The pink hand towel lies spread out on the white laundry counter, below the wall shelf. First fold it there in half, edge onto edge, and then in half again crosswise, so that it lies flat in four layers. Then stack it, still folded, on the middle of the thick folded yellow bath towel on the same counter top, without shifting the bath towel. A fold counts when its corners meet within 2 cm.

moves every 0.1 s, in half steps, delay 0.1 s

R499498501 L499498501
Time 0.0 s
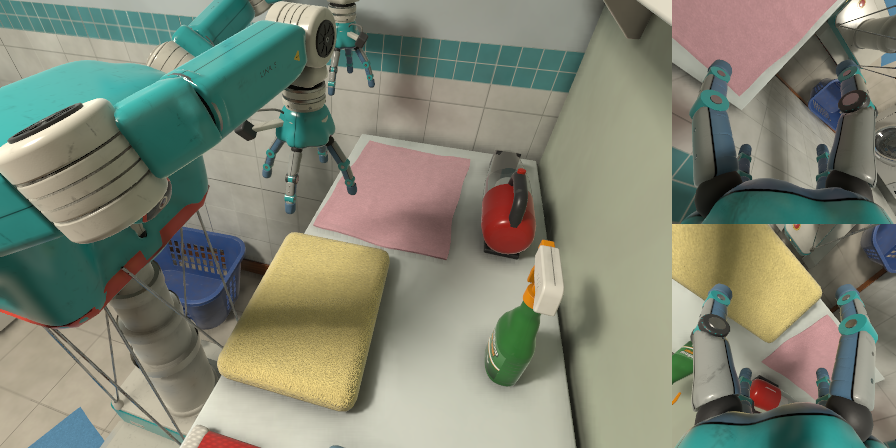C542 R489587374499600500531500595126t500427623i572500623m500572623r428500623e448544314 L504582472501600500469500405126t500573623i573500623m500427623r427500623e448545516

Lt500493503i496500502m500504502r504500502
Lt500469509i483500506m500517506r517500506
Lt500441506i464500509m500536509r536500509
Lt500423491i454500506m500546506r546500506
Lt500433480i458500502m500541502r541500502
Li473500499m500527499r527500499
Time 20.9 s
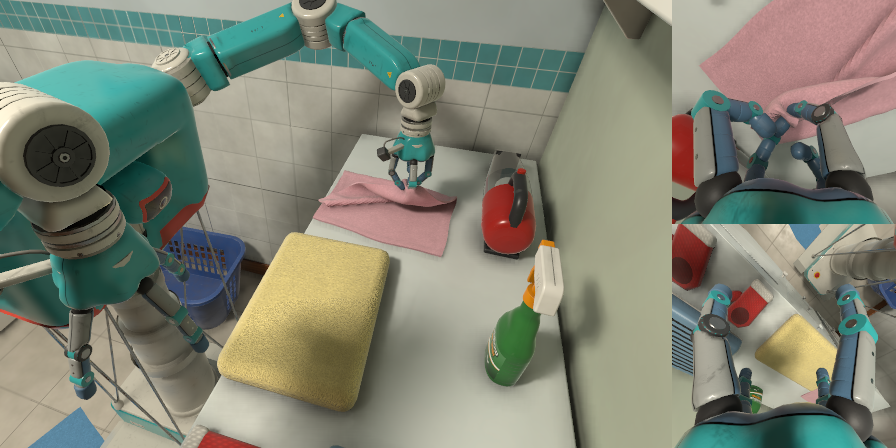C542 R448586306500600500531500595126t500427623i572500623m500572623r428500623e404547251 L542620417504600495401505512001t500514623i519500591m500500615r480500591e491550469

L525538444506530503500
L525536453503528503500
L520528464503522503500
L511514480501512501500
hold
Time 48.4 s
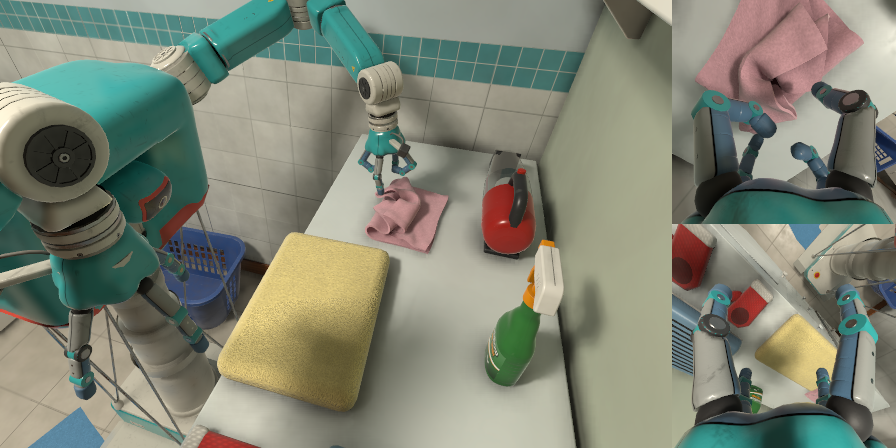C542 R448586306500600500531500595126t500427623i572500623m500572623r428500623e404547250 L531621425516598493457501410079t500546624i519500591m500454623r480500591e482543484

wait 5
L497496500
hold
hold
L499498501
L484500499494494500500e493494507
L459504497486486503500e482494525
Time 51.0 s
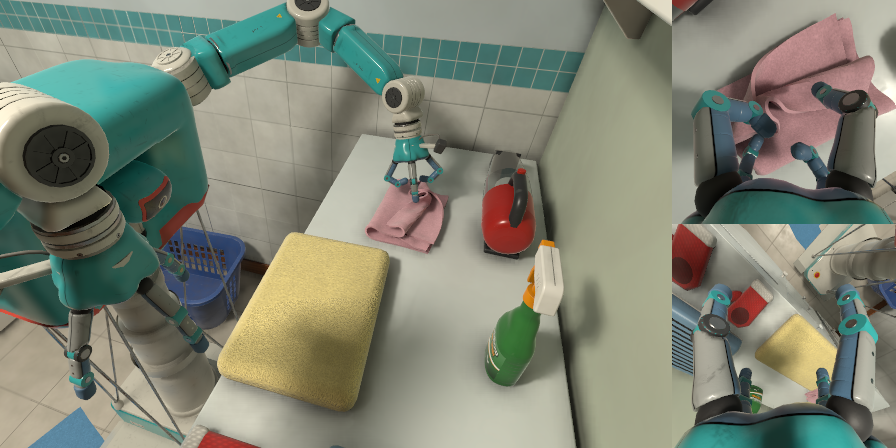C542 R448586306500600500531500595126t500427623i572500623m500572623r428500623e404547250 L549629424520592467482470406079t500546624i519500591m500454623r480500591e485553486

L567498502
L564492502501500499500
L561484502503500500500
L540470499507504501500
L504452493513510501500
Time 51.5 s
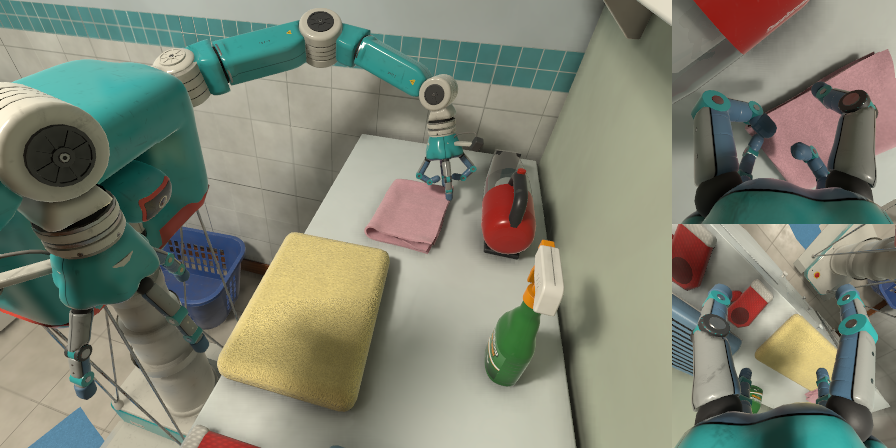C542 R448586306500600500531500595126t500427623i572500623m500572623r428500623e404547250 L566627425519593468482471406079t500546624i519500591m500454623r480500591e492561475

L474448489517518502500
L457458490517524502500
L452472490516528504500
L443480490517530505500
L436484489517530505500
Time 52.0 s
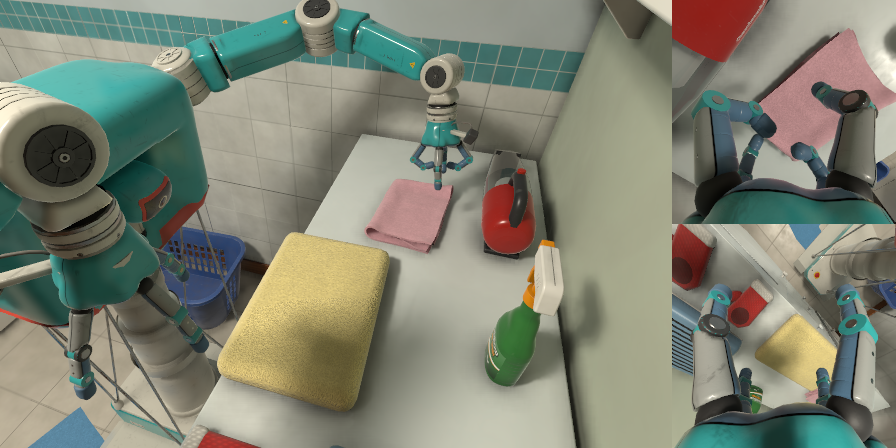C542 R448586306500600500531500595126t500427623i572500623m500572623r428500623e404547250 L558617422511597479463485408079t500546624i519500591m500454623r480500591e491554472

L432488488514528505500e487470507
L432494491513526504500
L433498489513526504500
L432500491513524504500
L432500491513522504500
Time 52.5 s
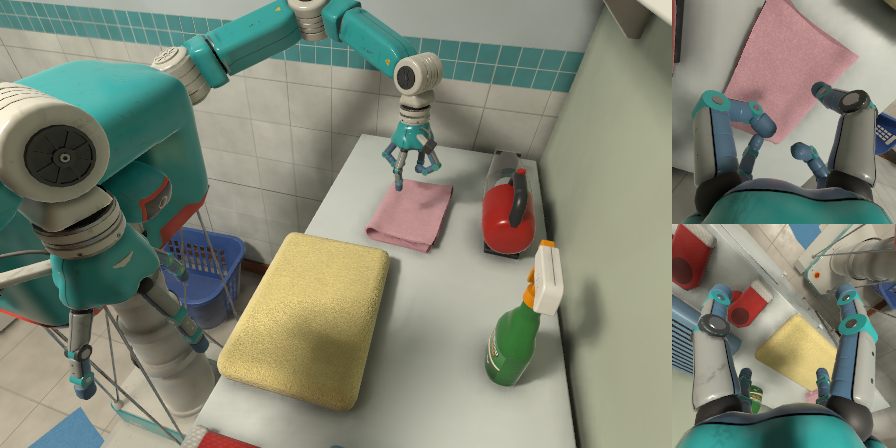C542 R448586306500600500531500595126t500427623i572500623m500572623r428500623e404547250 L541616420504599490442494419079t500546624i519500591m500454623r480500591e488547475

L435500491511522505500
L442500492510520504500
L459500494507514501500
L480498498504506501500
L494498500
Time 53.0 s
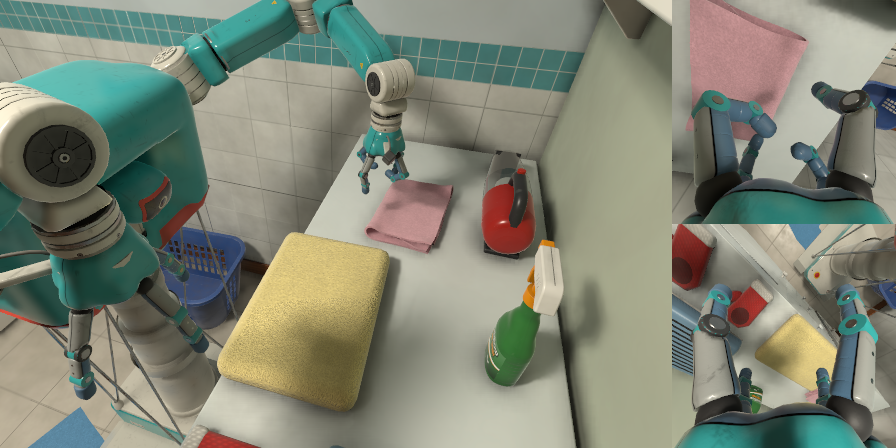C542 R448586306500600500531500595126t500427623i572500623m500572623r428500623e404547250 L525617417501600500428500430079t500546624i519500591m500454623r480500591e486543476

hold
hold
Lt500498500m500511500
Lm500506502
Lm500506502
Lm500506502
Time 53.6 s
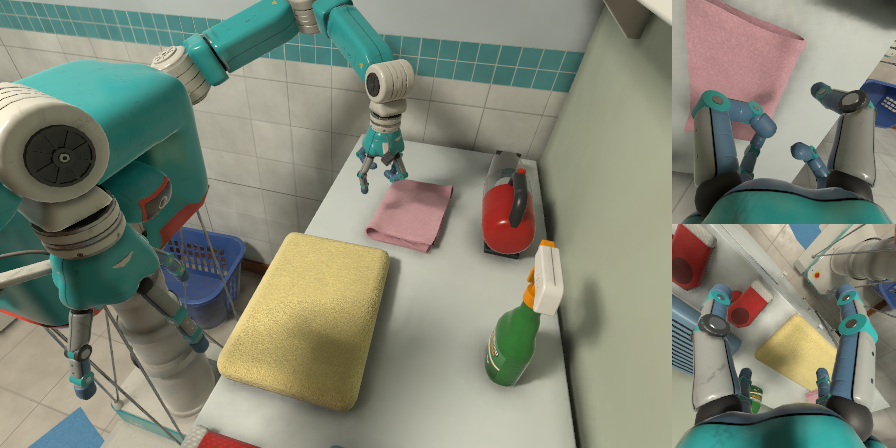C542 R448586306500600500531500595126t500427623i572500623m500572623r428500623e404547250 L525617417500600500428500431074t500546624i519500591m500458623r480500591e486543476

Lm500508501
Lm500509501
Lm500509500
Lm500510499
Lm500510499
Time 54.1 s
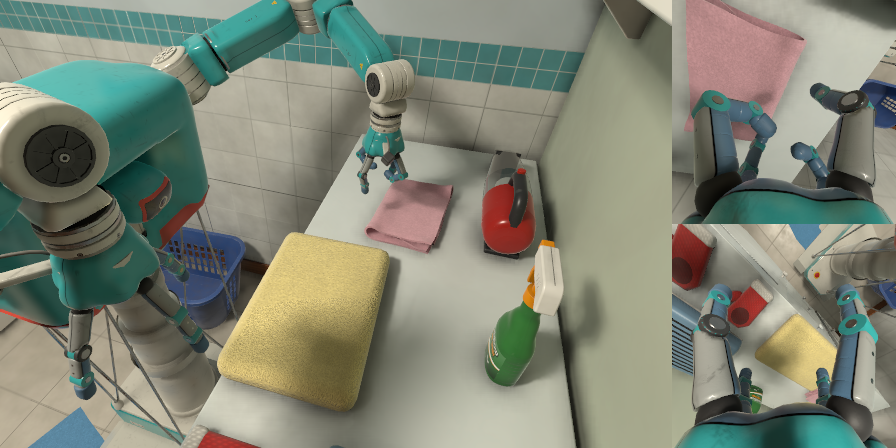C542 R448586306500600500531500595126t500427623i572500623m500572623r428500623e404547250 L525617417500600500428500431063t500545624i519500591m500469626r480500591e486543476

Lm500510499
Lm500510498
Lm500508498
L499498499499502499500
L500500497496514496500e499498501
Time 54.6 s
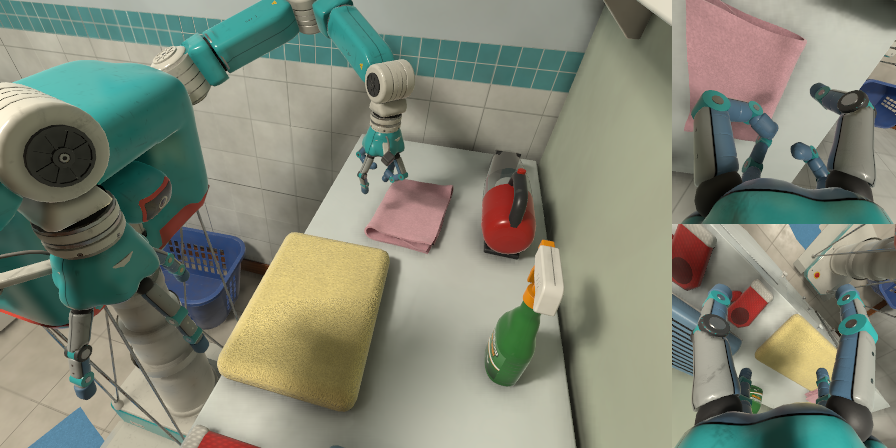C542 R448586306500600500531500595126t500427623i572500623m500572623r428500623e404547250 L525617417500600500428500431049t500545624i519500591m500482624r480500591e486543476

L500504494494528495500
L500506492494532492500
L500506492493534490500
L501506493491534492500
L500506492493534493500
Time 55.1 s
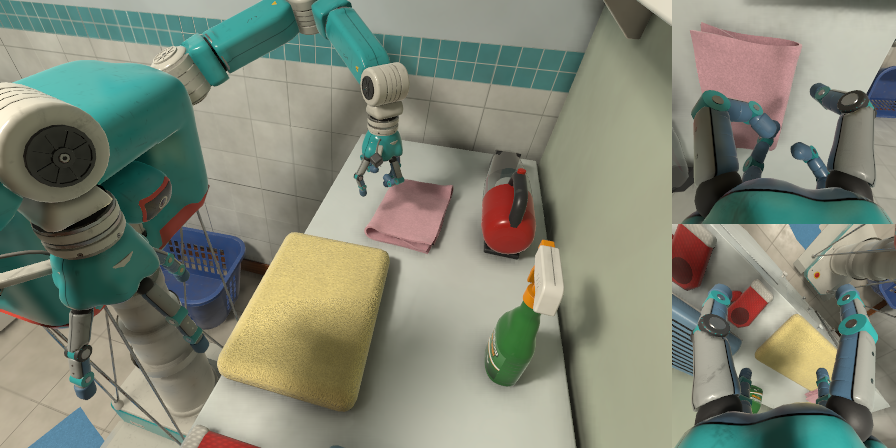C542 R448586306500600500531500595126t500427623i572500623m500572623r428500623e404547250 L526618415506600495414502449046t500544624i519500591m500485623r480500591e486544478

L501506490494532492500
L501506490493532490500
L501506493491532492500
L501506493494534492500
L500506492494534492500e499506507
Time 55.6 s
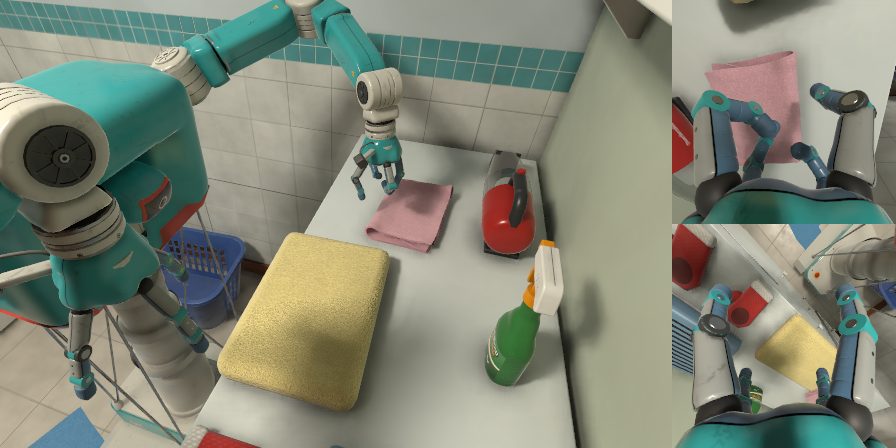C542 R448586306500600500531500595126t500427623i572500623m500572623r428500623e404547250 L526621413510598485403507478046t500544624i519500591m500485623r480500591e486547481

L500506492491532492500
L501506493491532492500
L501506493493534490500
L503506491493534490500
L503506491494532492500
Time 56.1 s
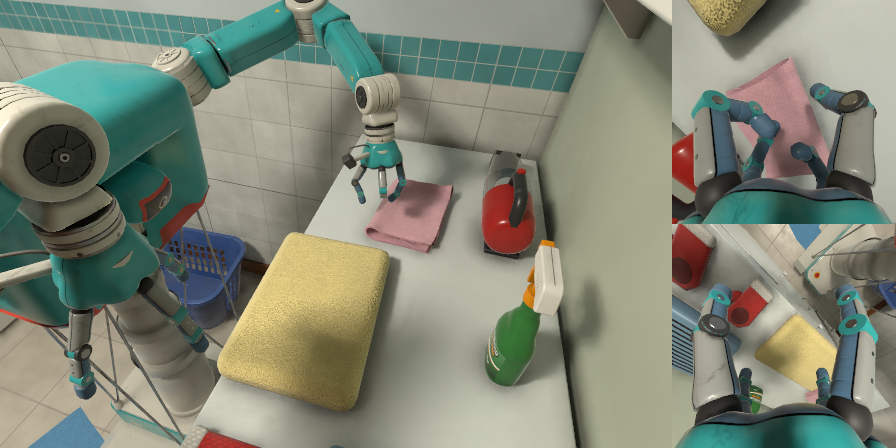C542 R448586306500600500531500595126t500427623i572500623m500572623r428500623e404547250 L527623410512596475402515510046t500544624i519500591m500485623r480500591e485550483

L501506493494532492500
L501506493493530493500
L500502494494518495500
L499500499499506499500
hold
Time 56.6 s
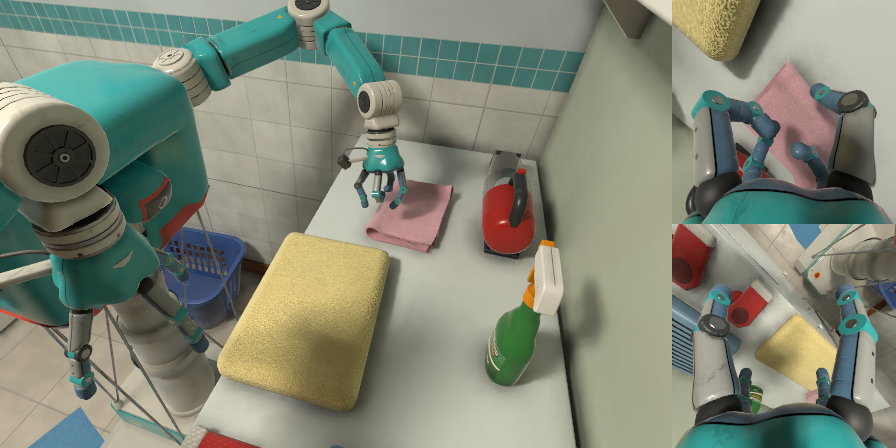C542 R448586306500600500531500595126t500427623i572500623m500572623r428500623e404547251 L528625408511594467408522533046t500544624i519500591m500485623r480500591e486554485

hold
L514494491507488504500
L532492481514476508500e524488443
L540492475516470509500
L539492476516470509500
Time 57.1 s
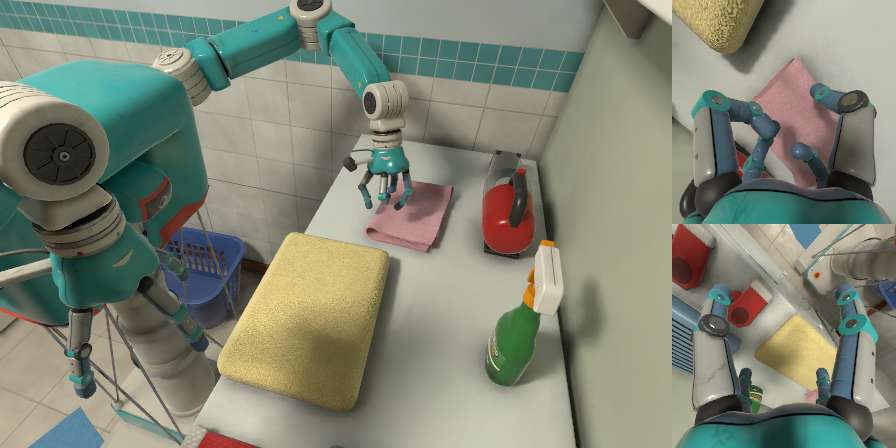C542 R448586306500600500531500595126t500427623i572500623m500572623r428500623e404547251 L531625406510596473406518528046t500544624i519500591m500485623r480500591e488553479

L538494478516470509500
L539492476516470509500
L537492475516472509500
L536492476516472509500
L538492478516470509500
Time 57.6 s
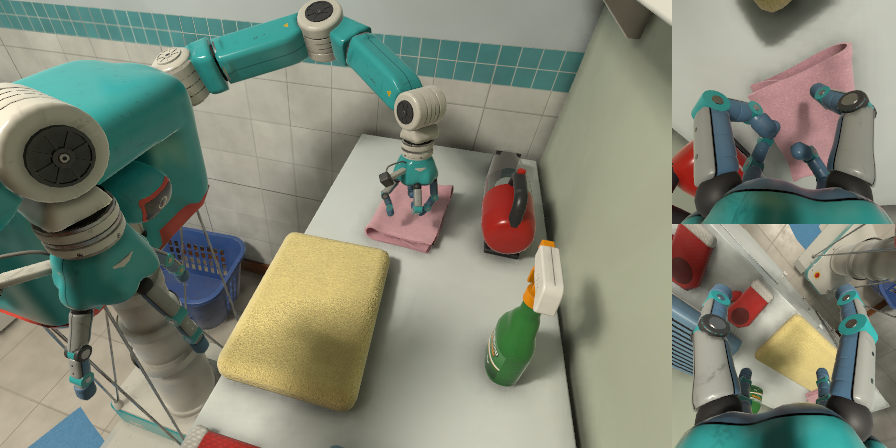C542 R448586306500600500531500595126t500427623i572500623m500572623r428500623e404547250 L542624399506599490400506502046t500544624i519500591m500485623r480500591e494554460

L536492479514472508500
L521494487509484505500
hold
hold
hold
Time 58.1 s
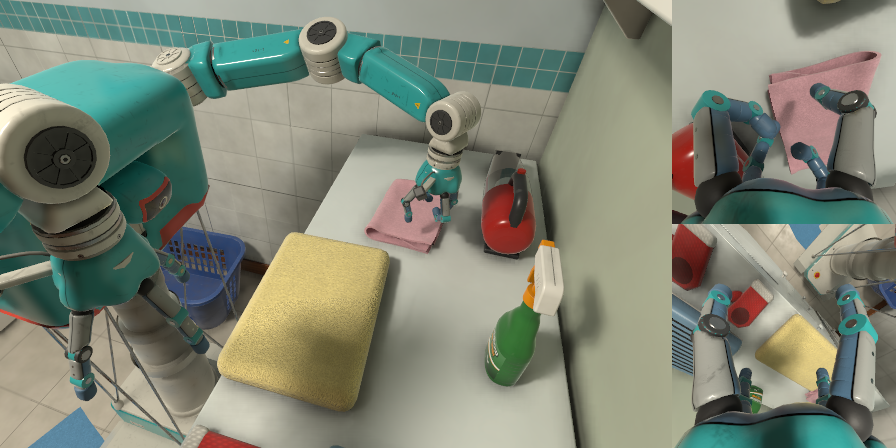C542 R448587306500600500531500595126t500427623i572500623m500572623r428500623e404547250 L549623395500600500401500483046t500544624i519500591m500485623r480500591e495558443

Lm500494500
Lm500494499
Lm500493500
Lm500492500
Lm500492501
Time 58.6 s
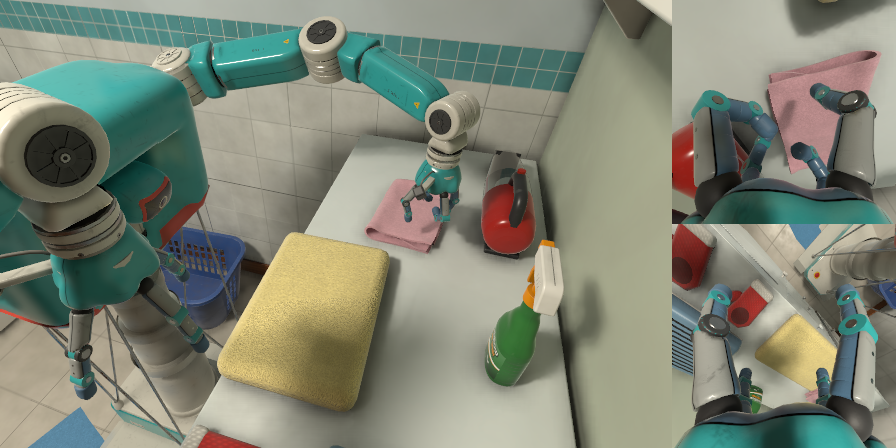C542 R448586306500600500531500595126t500427623i572500623m500572623r428500623e404547250 L549623396500600500401500483051t500544624i519500591m500480622r480500591e495558444

hold
hold
hold
hold
L504506493501488499500
L511516486501474496500
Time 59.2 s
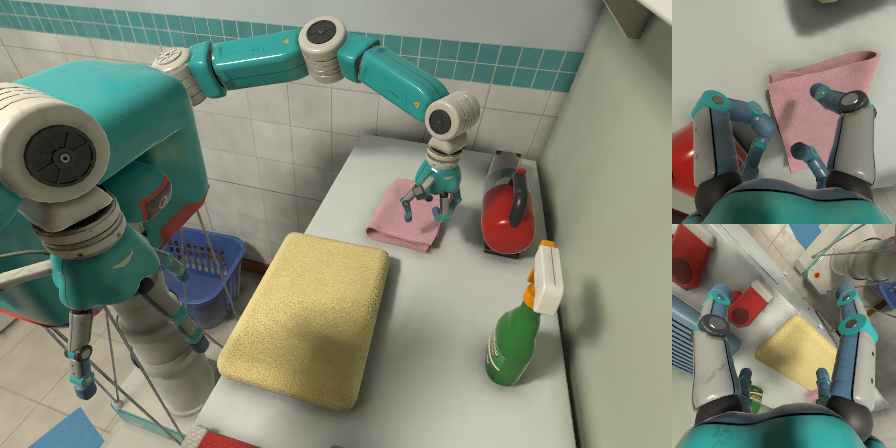C542 R448586306500600500531500595126t500427623i572500623m500572623r428500623e404547250 L549623395500600500401500483059t500545624i519500591m500472623r480500591e496558444

L512520484503470494500
L511518486503470494500
L508518488501472493500
L507522490501474493500
L504530493503480494500
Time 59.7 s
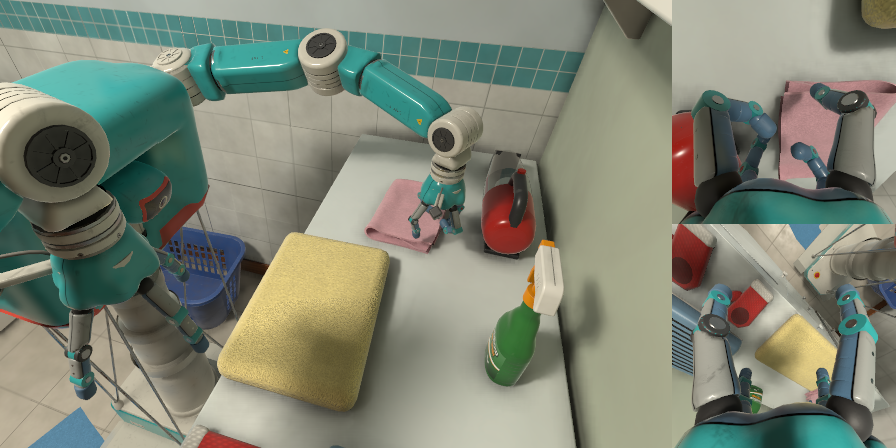C542 R448586306500600500531500595126t500427623i572500623m500572623r428500623e404547250 L552628392504600502409505458059t500545624i519500591m500472623r480500591e495562437

L501536496503486494500
L500532500503492494500
L497526503503496497500
L496512502501498499500
L496502502
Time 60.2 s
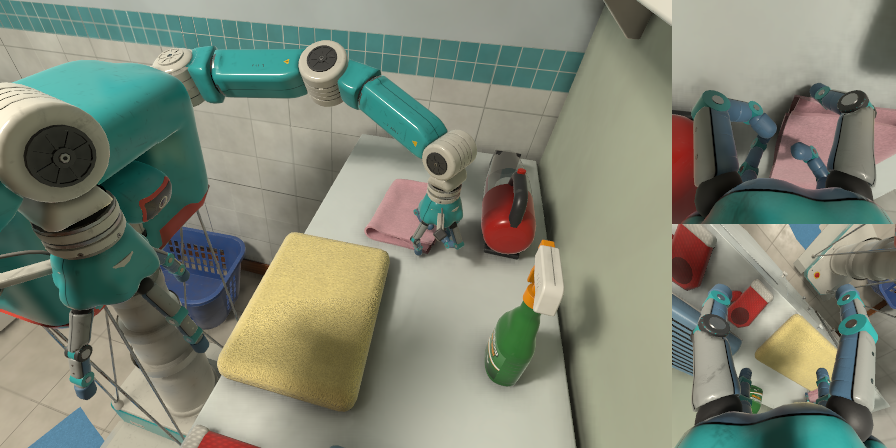C542 R448586306500600500531500595126t500427623i572500623m500572623r428500623e404547250 L553638391508600506415510448059t500545624i519500591m500472623r480500591e496567434

L499496501
hold
hold
Lt500489500m500507500
Lt500484500m500506501
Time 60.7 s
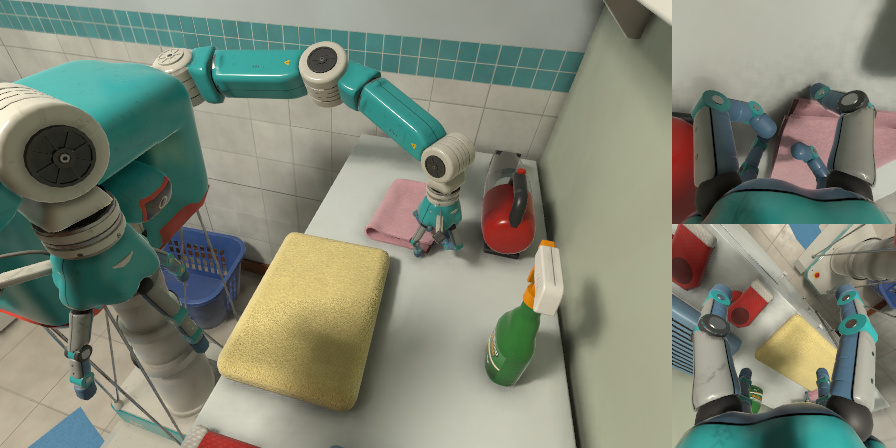C542 R448586306500600500531500595126t500427623i572500623m500572623r428500623e404547250 L553638391509599506415510448059t500545624i519500591m500472623r480500591e496567435

Lm500506501
Lm500506501
Lm500506501
Lm500506501
Lm500507500
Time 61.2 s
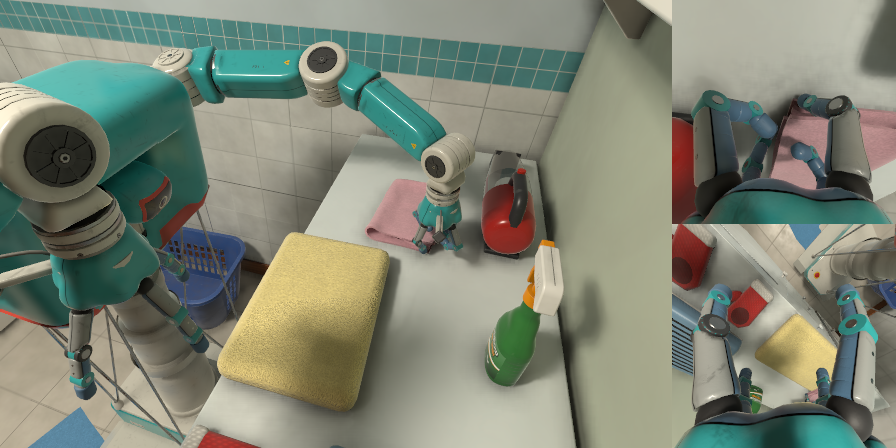C542 R448586306500600500531500595126t500427623i572500623m500572623r428500623e404547250 L553638391509599506415510448034t500529624i519500591m500481625r480500591e496567435

Lm500508499
Lt500497498m500510497
Lt500496497m500509497
Lt500496497
hold
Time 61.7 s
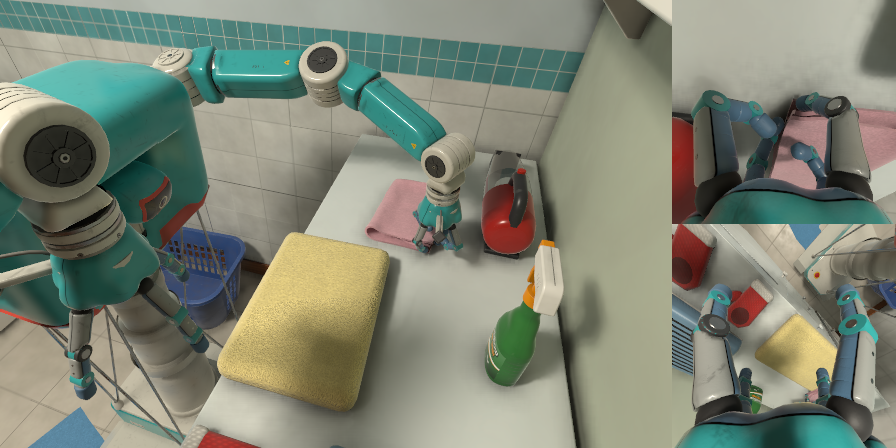C542 R448586306500600500531500595126t500427623i572500623m500572623r428500623e404547250 L553638391509599506415510448020t500526621i519500591m500492623r480500591e496567435

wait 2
Lt500509500m500494500
Lt500515501
Lt500514501m500494500
Lm500493501
Lm500492501
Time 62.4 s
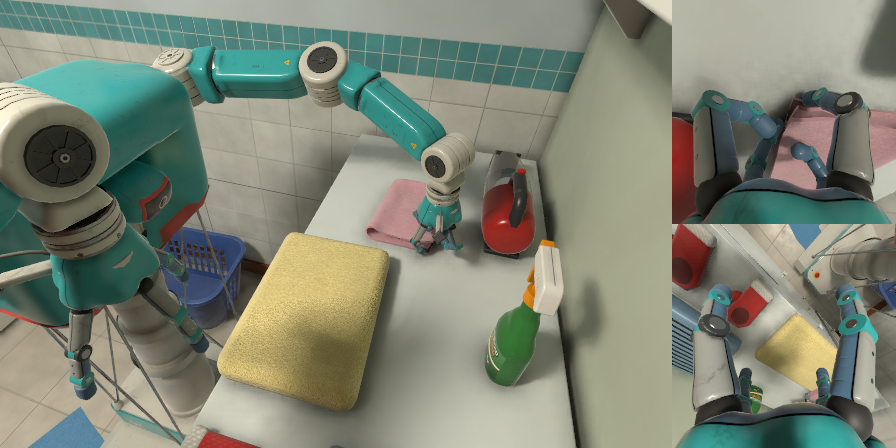C542 R448586306500600500531500595126t500427623i572500623m500572623r428500623e404547250 L553638391509599506415510448034t500536621i519500591m500489622r480500591e496567435

Lm500494501
hold
Lt500501500
Lt500503501
Lt500505502
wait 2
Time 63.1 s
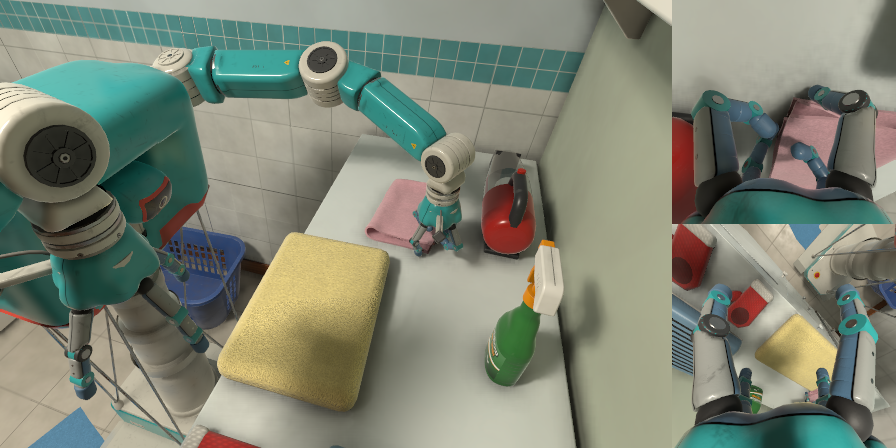C542 R448586306500600500531500595126t500427623i572500623m500572623r428500623e404547250 L553638391509599506415510448048t500543623i519500591m500482623r480500591e496567435

L499474501500502500500
L499452501500508500500
L497460503500520503500
L497482506502530504500
L500492506502534504500
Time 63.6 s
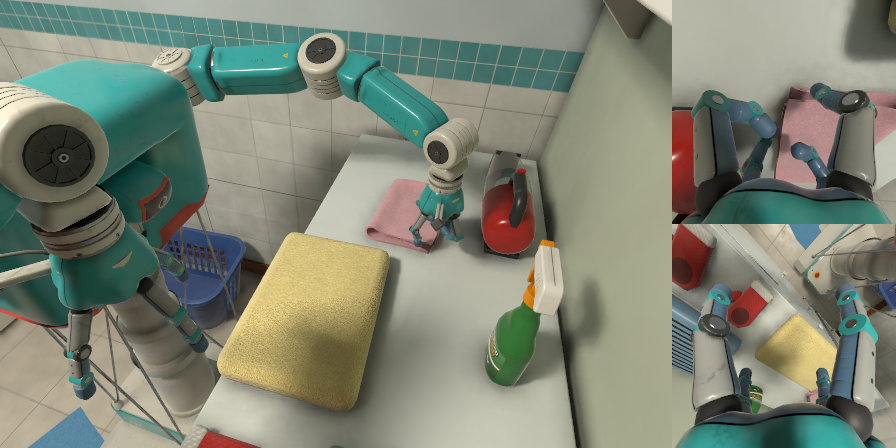C542 R448586306500600500531500595126t500427623i572500623m500572623r428500623e404547250 L553631391508600505410509457049t500545623i519500591m500482623r480500591e495563436

L500492506500536506500
L499492507502536507500
L497492509503534506500e500500497
L497494509502534504500e500494500
L497492509500536506500
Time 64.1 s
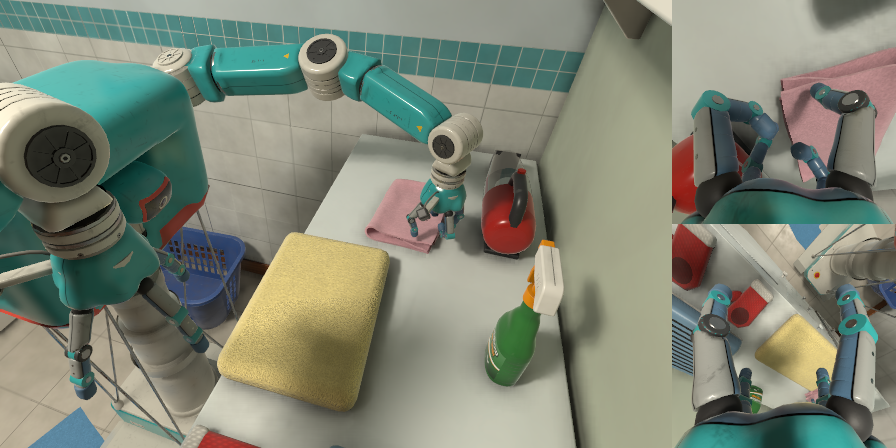C542 R448587306500600500531500595126t500427623i572500623m500572623r428500623e404547250 L553630393504600505401505489049t500545623i519500591m500482623r480500591e496564436

L499492510500534506500
L499494510502534504500
L499494510503536506500
L497494509502536507500
L497494509500534506500
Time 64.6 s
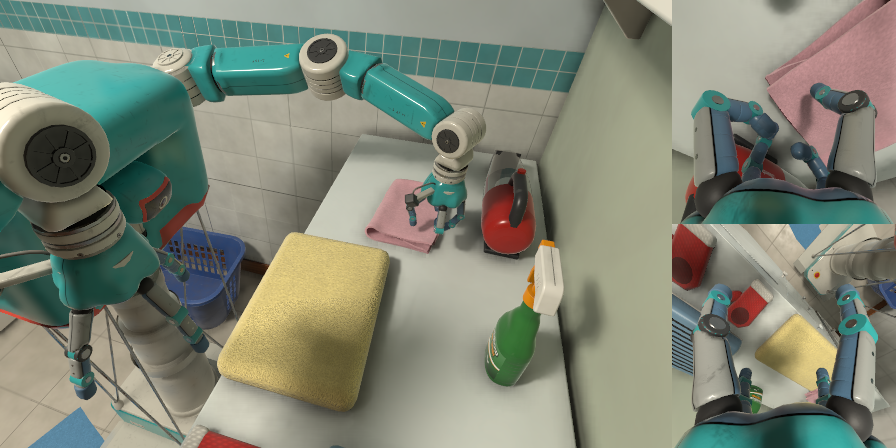C542 R448586306500600500531500595126t500427623i572500623m500572623r428500623e404547250 L553629396501600506403499523049t500545623i519500591m500482623r480500591e496564437

L499494510502532504500
L499496507501520501500
hold
L499496499500500500500
L499496499
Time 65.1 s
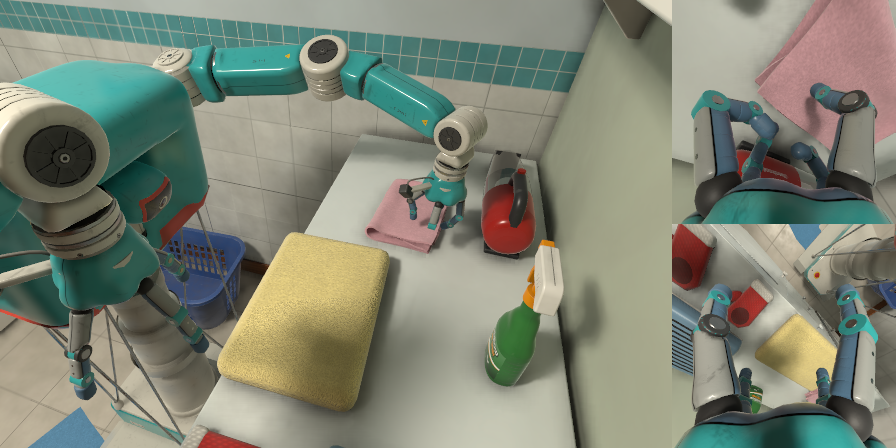C542 R448586306500600500531500595126t500427623i572500623m500572623r428500623e404547250 L553629397499600506409497541049t500545623i519500591m500482623r480500591e496565437

hold
Lt500490500m500493500
Lt500486501m500492500
Lt500486501m500488502
Lt500486500m500487503
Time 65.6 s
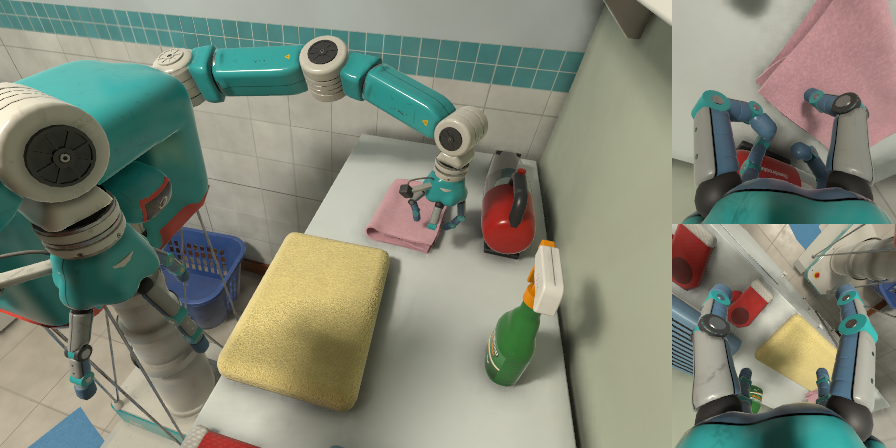C542 R448586306500600500531500595126t500427623i572500623m500572623r428500623e404547250 L553629397499600506409497541045t500535624i519500591m500477623r480500591e496565437

Lt500486499m500486502
Lt500489499m500488501
Lm500489500
Lm500490499
Lt500498499m500490499
